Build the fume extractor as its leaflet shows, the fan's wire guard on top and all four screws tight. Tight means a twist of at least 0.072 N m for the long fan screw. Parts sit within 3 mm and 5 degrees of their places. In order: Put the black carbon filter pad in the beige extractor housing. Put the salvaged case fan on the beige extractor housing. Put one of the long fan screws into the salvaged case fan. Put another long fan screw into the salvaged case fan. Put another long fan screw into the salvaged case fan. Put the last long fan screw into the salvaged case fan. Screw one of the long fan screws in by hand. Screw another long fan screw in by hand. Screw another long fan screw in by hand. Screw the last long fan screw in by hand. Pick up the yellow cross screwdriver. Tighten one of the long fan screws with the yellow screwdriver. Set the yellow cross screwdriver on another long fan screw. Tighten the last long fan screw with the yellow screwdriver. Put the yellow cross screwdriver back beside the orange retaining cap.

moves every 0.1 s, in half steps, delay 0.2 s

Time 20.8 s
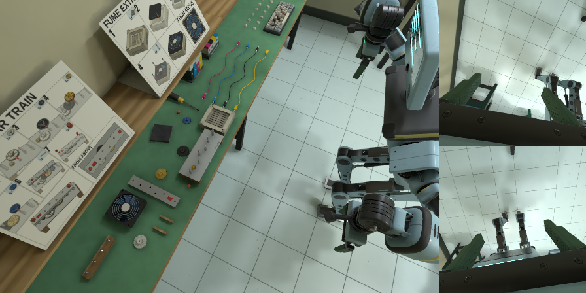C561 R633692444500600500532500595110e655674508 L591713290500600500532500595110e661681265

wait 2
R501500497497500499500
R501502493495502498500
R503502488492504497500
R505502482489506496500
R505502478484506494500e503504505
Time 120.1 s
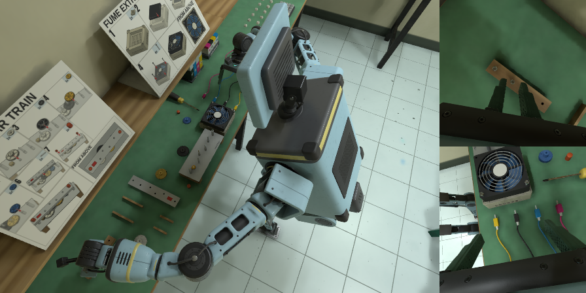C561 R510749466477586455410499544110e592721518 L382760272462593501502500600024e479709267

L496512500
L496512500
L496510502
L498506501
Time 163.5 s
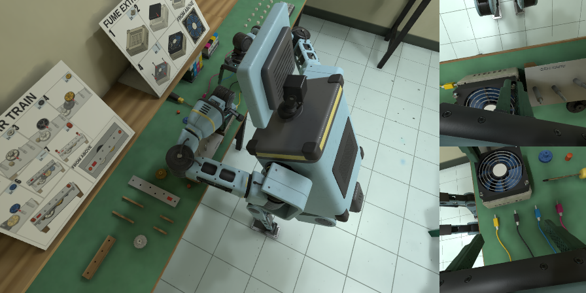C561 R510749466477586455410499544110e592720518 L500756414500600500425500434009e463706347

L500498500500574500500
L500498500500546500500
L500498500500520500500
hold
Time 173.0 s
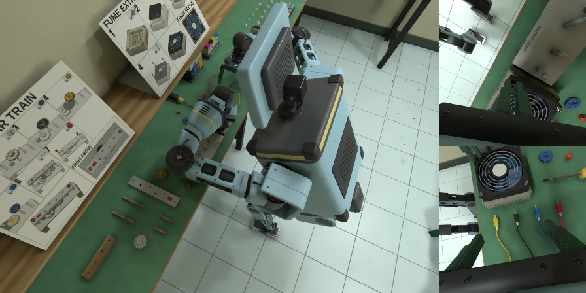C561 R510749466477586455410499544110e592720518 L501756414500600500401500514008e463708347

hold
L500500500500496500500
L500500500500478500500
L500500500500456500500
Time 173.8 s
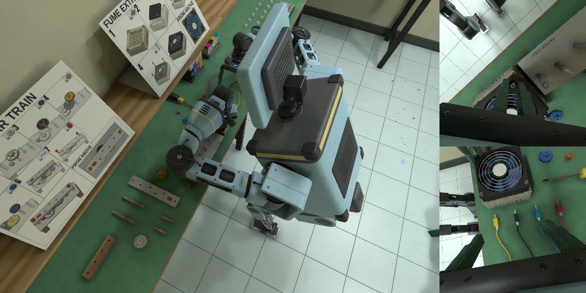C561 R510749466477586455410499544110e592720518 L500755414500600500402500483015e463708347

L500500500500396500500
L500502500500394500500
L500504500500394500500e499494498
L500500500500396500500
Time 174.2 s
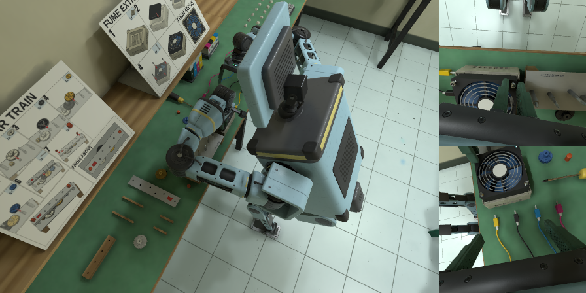C561 R510749466477586455410499544110e592720518 L501755414500600500449500414015e463705347

L500498500500396500500e502484499
L498498501502394499500
L500500500502394499500
Re498502501 L500502500499396498500e502490499
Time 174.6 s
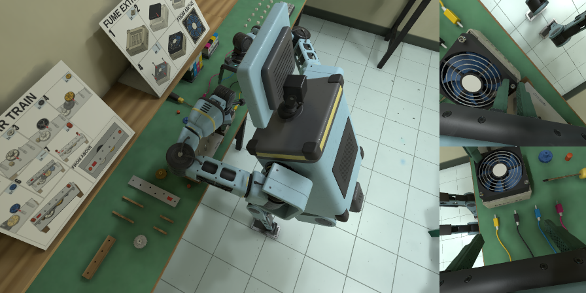C561 R510748466477586455410499544110e592720518 L501755414499600500525500403015e464703347

L500500500499396498500
L500498500500394500500
L500498500500394500500e502486499
Re497506499 L500500500500396500500
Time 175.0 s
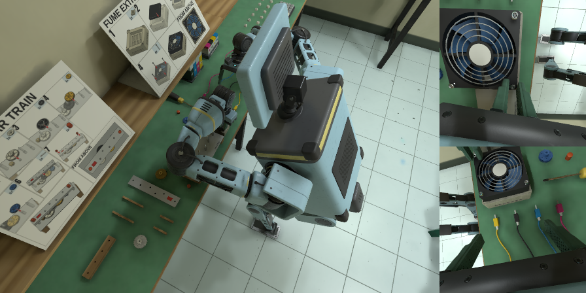C561 R510749466477586455410499544110e592720518 L501756414500600500586500448015e464701346

L500500500500396500500e502486499
L502502499500394500500
L500500500502394499500e504482498
L500502500502396499500
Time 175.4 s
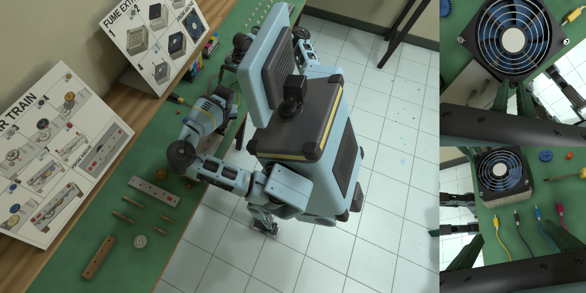C561 R510749466478586455410499544110e592720518 L501756414500600500599500514015e464698346

L498498501500396500500
L500498500499394498500e505482502
L500500500502394499500
L500500500502396499500
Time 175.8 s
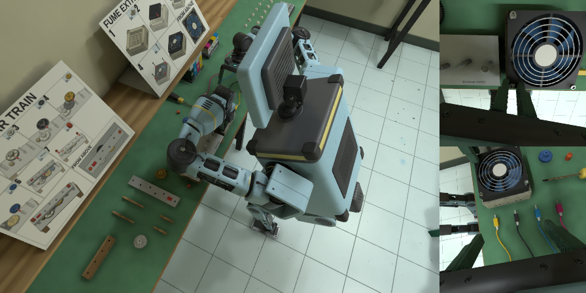C561 R510749466477586455410499544110e592720518 L501755414500600500553500585015e465695346

L500500500500396500500e507476501
L500500500499398498500
L500498500500416500500
L499500498500440500500
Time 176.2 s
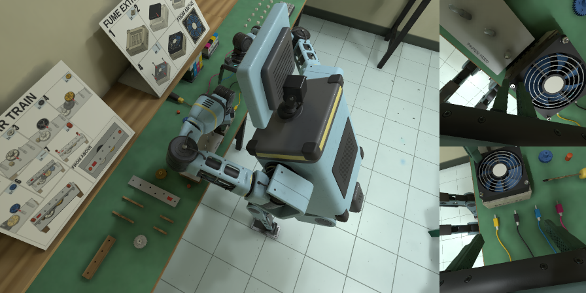C561 R510749466477586455410499544110e592721518 L500756414500600500478500598015e466691346

L500500500500468500500
hold
hold
hold
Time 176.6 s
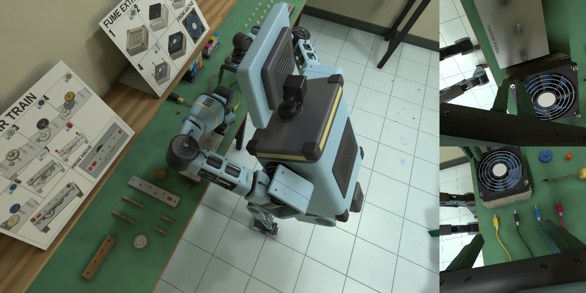C561 R510749466477586455410499544110e592721518 L500755414500600500444500583015e467689346

hold
hold
L500502500
hold
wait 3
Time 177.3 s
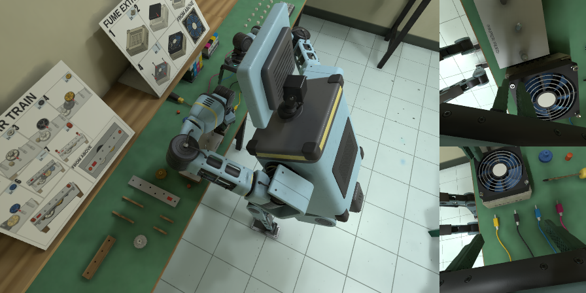C561 R510749466477586455410499544110e592721518 L500756414500600500444500583015e467689346

L500502500
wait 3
L500500500500500500497
hold
hold
L500500500500498500497
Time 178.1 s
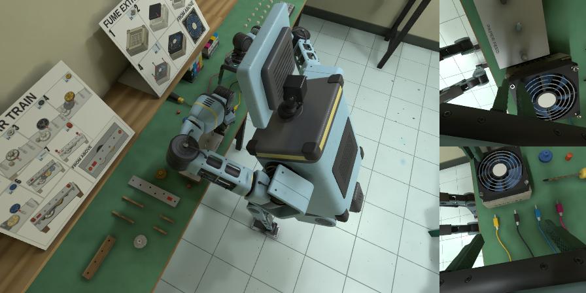C561 R510749466477586455410499544110e592721518 L500756414500600500444500583014e467689346

hold
L500500500500500500497
hold
hold
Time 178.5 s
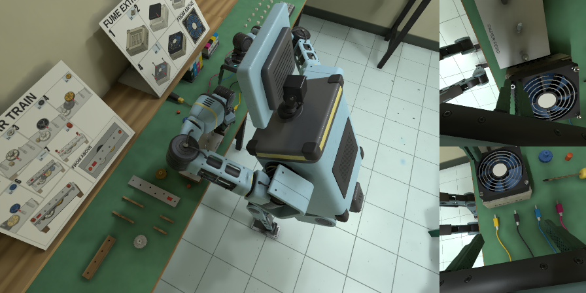C561 R510749466477586455410499544110e592721518 L501756414500600500444500583009e467689346

L500500500500512500500
L500500500500532500500
L500500500500558500500e497508499
L500500500500584500500
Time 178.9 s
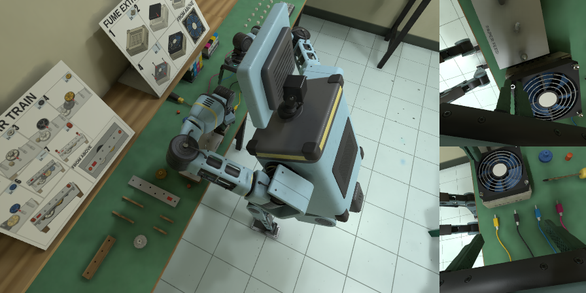C561 R510749466477586455410499544110e592721518 L501756414500600500449500586008e466689346

L500500500500600500500
L500500500500604500500e496516500
L500500500500606500500
L500500500500606500500
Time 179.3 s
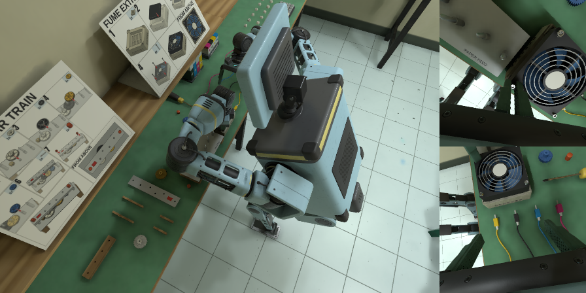C561 R510749466477586455410499544110e592721518 L501756414500600500500500600008e465692346

L501500502500604500500e496516500
L501500502500604500500
L501500502500606500500e498510501
L499500503500606500500
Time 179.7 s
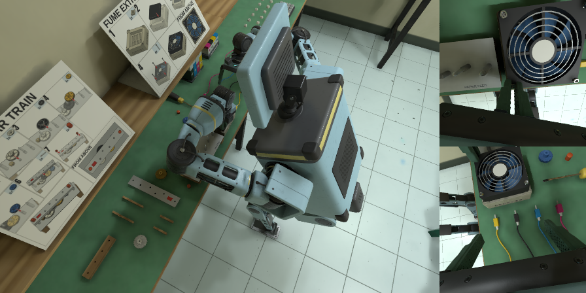C561 R510749466477586455410499544110e592720518 L501756414500600500577500564008e465696346

L499500503500604500500
L501500502501604502500e496514502
L500500500501606502500
L500500500500606500500e497506499
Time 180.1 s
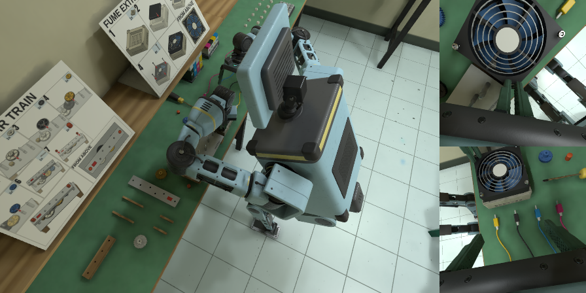C561 R510749466477586455410499544110e592721518 L501756414500600500600500492008e464699346

L500500500500606500500
L500500500500606500500
L500500500500604500500
L500500500500604500500e500506500
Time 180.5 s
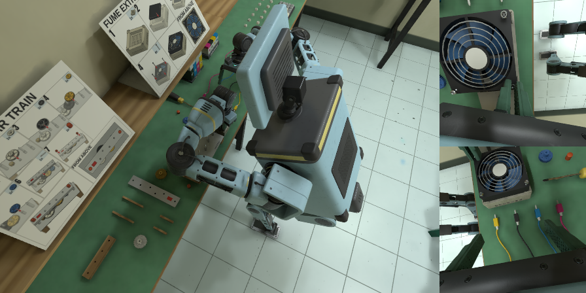C561 R510749466477586455410499544110e592721518 L501756414500600500565500424008e464701346

L500500500500604500500
L500500500500606500500
L500500500500606500500
L500498500501606502500e498508501
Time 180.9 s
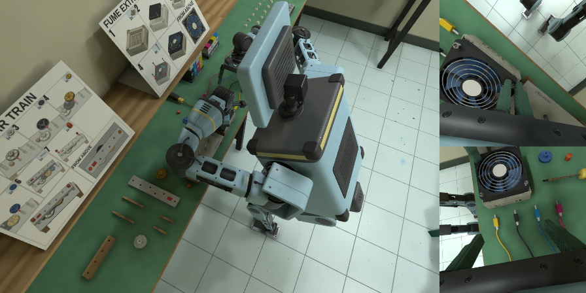C561 R510749466477586455410499544110e592720518 L501756414500600500493500400008e463704346

L500498500501604502500
L500500500500604500500e501502502
L500500500500606500500
L500500500500606500500
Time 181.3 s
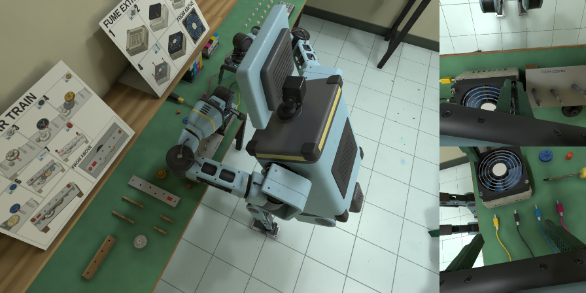C561 R510749466477586455410499544110e592722518 L501756414500600500425500434008e463706347

L500500500500594500500
L500500500500572500500
L500500500500546500500
L500500500500520500500
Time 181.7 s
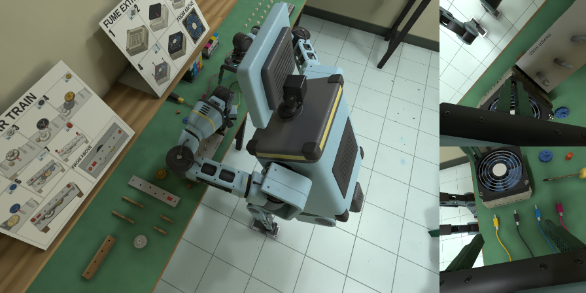C561 R510749466477586455410499544110e592721518 L500756414500600500400500500008e463708347

hold
hold
L500500500500500500507
hold
hold
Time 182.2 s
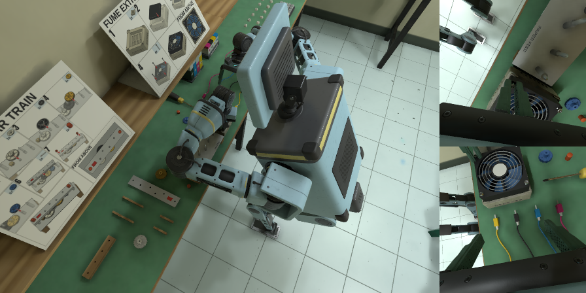C561 R510749466477586455410499544110e592720518 L500756414500600500401500514008e463709347

hold
L500500500500496500500
L500500500500478500500
L500500500500456500500e500492500
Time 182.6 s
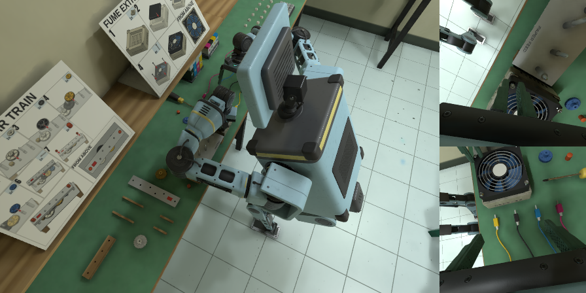C561 R510749466477586455410499544110e592720518 L500756414500600500401500514015e463709347

L500500500500428500500
L500500500500406500500
L500500500500398500500e502486499
L500500500500396500500
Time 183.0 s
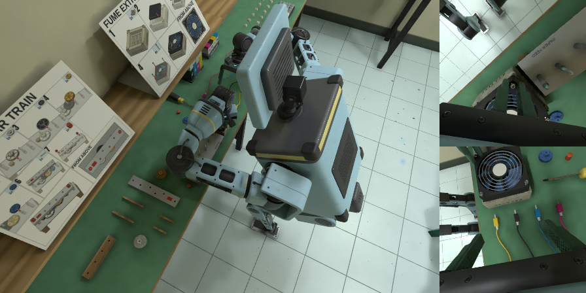C561 R510749466477586455410499544110e592721518 L501756414500600500404500474015e463708347

L500500500500394500500
L500502500500394500500
L500500500500394500500e502486499
Re500504500 L500500500500396500500
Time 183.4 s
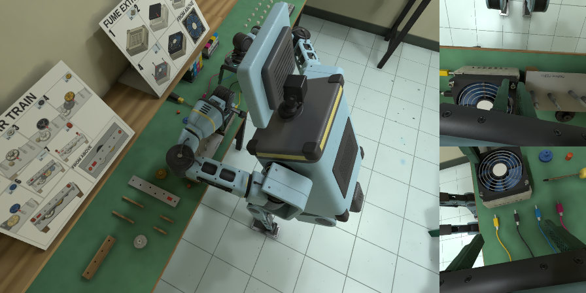C561 R510749466477586455410499544110e592720518 L501756414500600500441500419015e463706347

L500500500502396499500e501486497
L500500500502394499500
L500500500500394500500
L502502499499394498500e500492500
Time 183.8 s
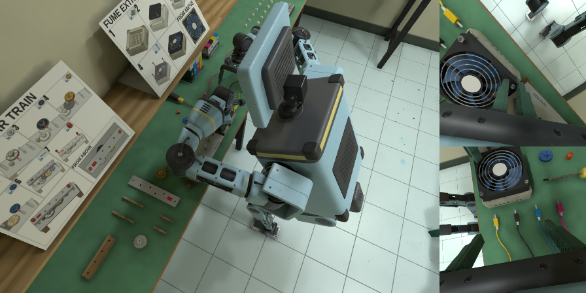C561 R510749466477586455410499544110e592721518 L501756414500600501524501403015e463704346

Re498502501 L500500500500394500500
L500500500500396500500
L501500502500396500500
L502502499499396498500
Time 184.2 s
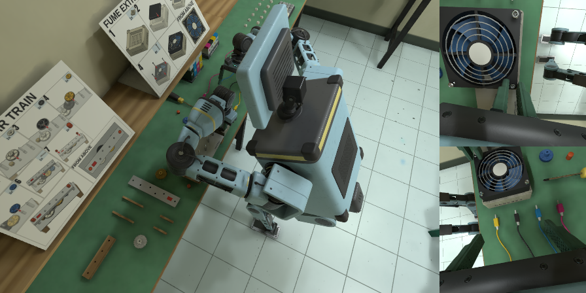C561 R510748466477586455410499544110e591722518 L500756414499600500586501449015e464701346

L500500500502394499500e501488497
Re500500500 L500500500502394499500
L499500498500396500500e503480496
L499500498499396498500
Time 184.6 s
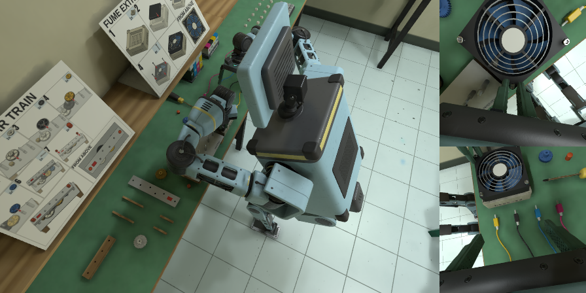C561 R510749466477586455410499544110e592720518 L501756414500600500599500514015e464699346

L500500500500394500500
L500500500500394500500
L501500502500396500500e504480500
L501500502502396499500
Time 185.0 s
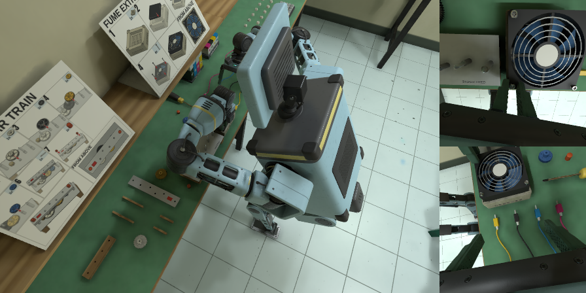C561 R510749466477586455410499544110e592721518 L501756414500600500553500585015e465695346

L500500500502396499500
L499500498500398500500e505478497
L500500500500416500500
L501500502500440500500
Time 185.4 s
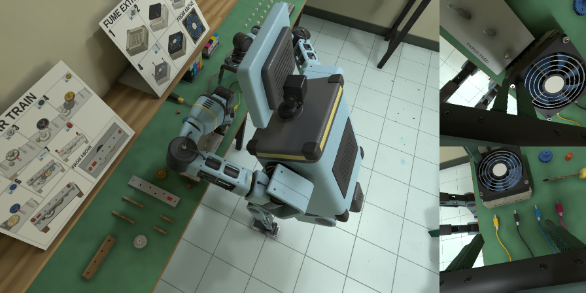C561 R510749466477586455410499544110e592720518 L501756414500600501479499598015e466692346

L500500500500468500500
L500500500500488500500
hold
hold
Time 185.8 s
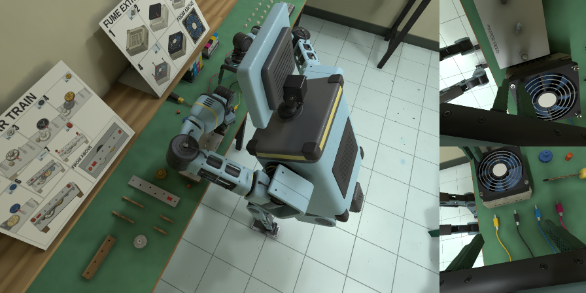C561 R510749466477586455410499544110e592721518 L501756414500600500445500583015e467689346

L500500500500502500497
hold
L500500500500500500497
hold
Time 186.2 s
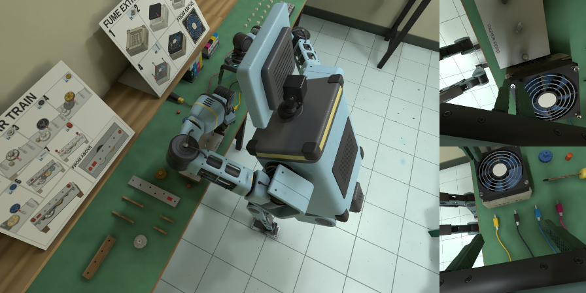C561 R510749466477586455410499544110e592721518 L501756414500600500444500583012e467689346

L500500500500500500497
hold
L500500500500504500500
L500500500500522500500
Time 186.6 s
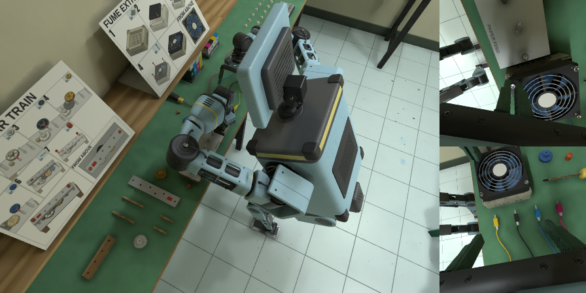C561 R510749466477586455410499544110e592721518 L501756414500600500444500583008e467689346

L500498500500544500500
L500498500500570500500
L500498500500590500500e496510497
L500498500500600500500
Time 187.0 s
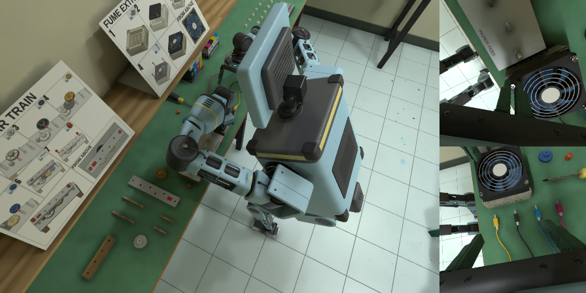C561 R510749466477586455410499544110e592721518 L501756414500600500458500591008e466690346

L500498500500604500500
L500498500500604500500
L500500500500602500500e498510501
L501500502500602500500
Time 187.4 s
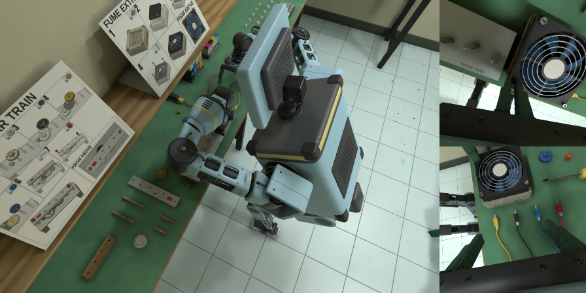C561 R510749466477586455410499544110e592721518 L501756414500600500537500593008e465694346

L501498502500604500500
L499498503501604502500
L498500501501602502500e498508501
L500500500500602500500
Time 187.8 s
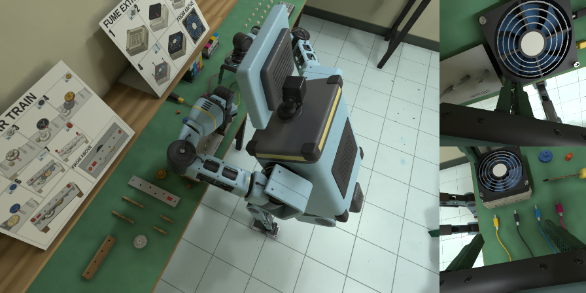C561 R510749466477586455410499544110e591721518 L501756414500600500591500542008e464697346

L500500500500602500500
L500500500500602500500
L500498500500604500500e499510503
L500498500500604500500
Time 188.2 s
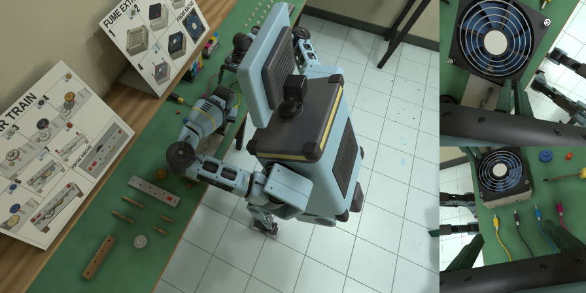C561 R510749466477586455410499544110e592720518 L501756414500600500595500468008e464700346

L500500500501604502500
L500500500501602502500e500504500
L500500500500602500500
L500500500500602500500
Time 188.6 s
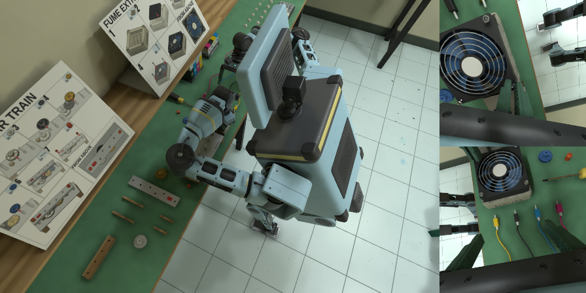C561 R510749466477586455410499544110e592721518 L501756414500600501546501411008e463703346

L500500500500600500500
L502498499501582502500
L502498499501560502500e501498502
L502500499500532500500
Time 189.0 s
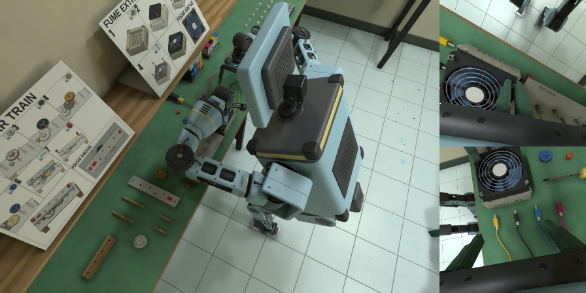C561 R510749466477586455410499544110e592720518 L500756414500600500483501401008e463705346

hold
hold
hold
L500498500498524501500
L500498500498546501500
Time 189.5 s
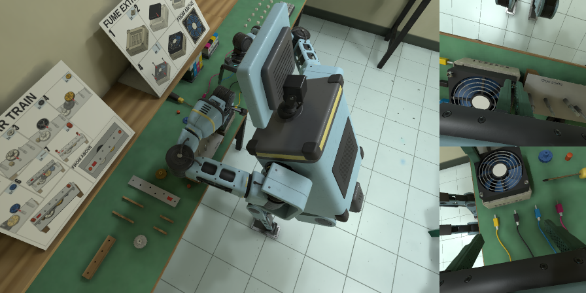C561 R510749466477586455410499544110e592721518 L501756414500600501456501410008e463705347

L500498500500556500500
L500498500500552500500
L500498500500532500500
L502498499500512500500
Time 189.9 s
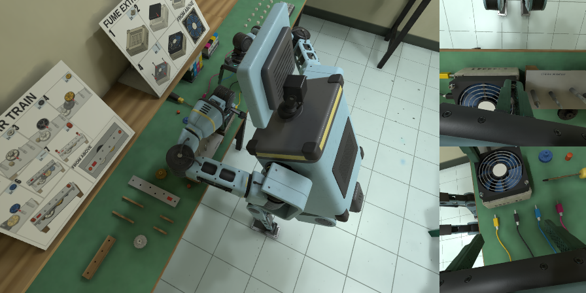C561 R510749466477586455410499544110e592721518 L501756414499600500438500422008e463706347

hold
hold
hold
hold
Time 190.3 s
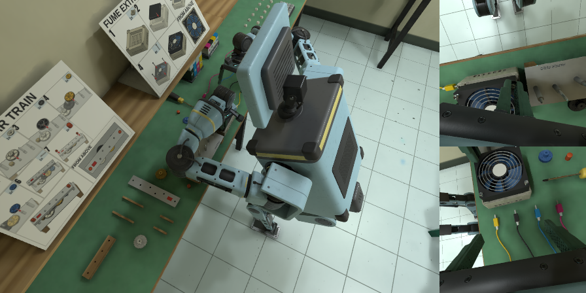C561 R510749466477586455410499544110e592721518 L501756414499600500423500436008e463707347

L500498500500522500500
L500498500500546500500e499498498
L500498500500556500500
L500498500500552500500
L500498500500534500500
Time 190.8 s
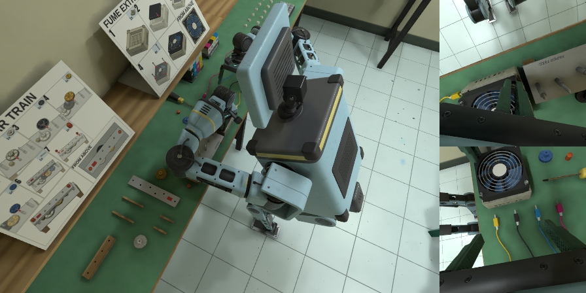C561 R510749466477586455410499544110e592721518 L501756414499600501411500454008e463707347

hold
hold
hold
hold
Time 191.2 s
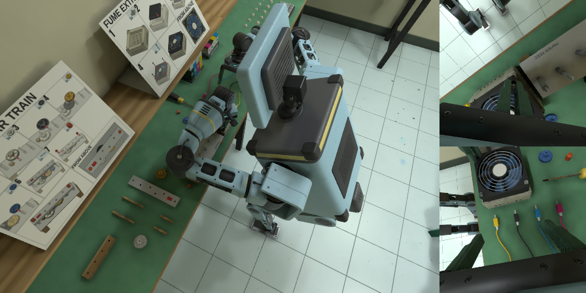C561 R510749466477586455410499544110e592721518 L501756414500600501404500473008e463708347

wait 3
L500496500500522500500
L500496500500546500500
L500498500500556500500e500500500
L500498500500554500500
L500498500500534500500
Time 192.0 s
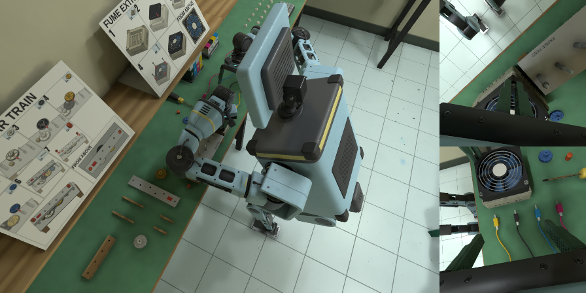C561 R510749466477586455410499544110e592721518 L500756414500600500401500488008e463708347

hold
hold
L500498500500500500507
hold
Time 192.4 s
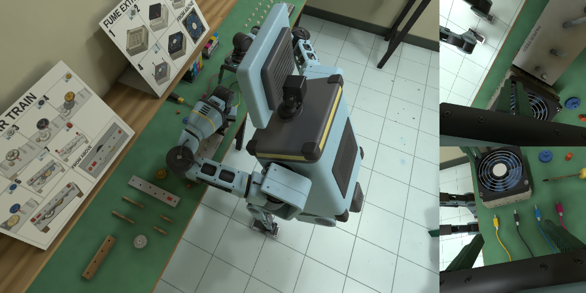C561 R510749466477586455410499544110e592721518 L500756414500600500401500514008e463708347

hold
hold
L500500500500496500500
L500500500500478500500
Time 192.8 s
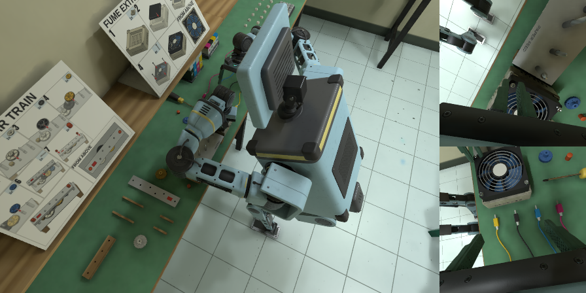C561 R510749466477586455410499544110e592721518 L500756414500600500401500514015e463708347

L502500499500456500500
L502500499500432500500e500492500
L500500500500412500500
L500500500500402500500
